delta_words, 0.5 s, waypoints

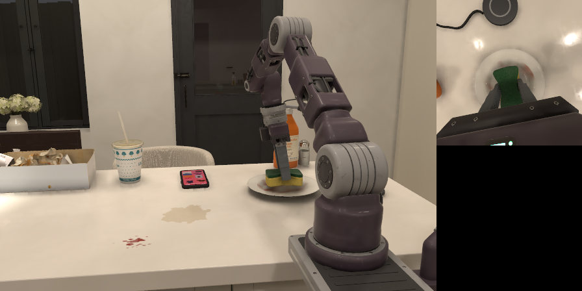R 177 332 1077, 17 98 -4, 1 -4 -100, 43. Camera 383, 0 23 97, 100 1 0

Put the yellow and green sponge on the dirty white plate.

R right 1 down 18 away 1 tipaway 0 close 2
